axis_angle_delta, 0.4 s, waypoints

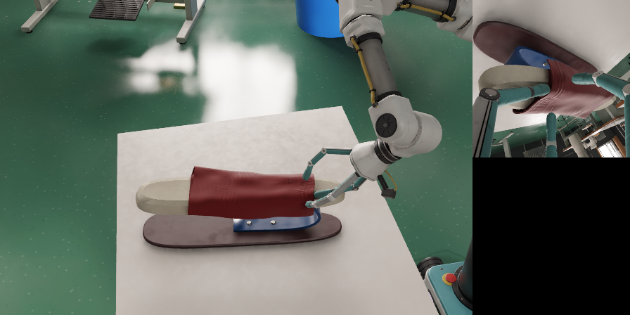R 545 20 159, 61 -29 -74, 78 7 62, 47, tips 0 -9 199, 35 20 199, -35 20 199. Base. Camera 824 988 1142, -8 -75 -66, -99 14 -5

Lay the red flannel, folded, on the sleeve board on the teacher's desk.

position: 0.5 0.0 0.5; thumb: 0.0 0.1 0.0; index: 0.0 0.0 0.0; middle: 0.0 0.0 0.0
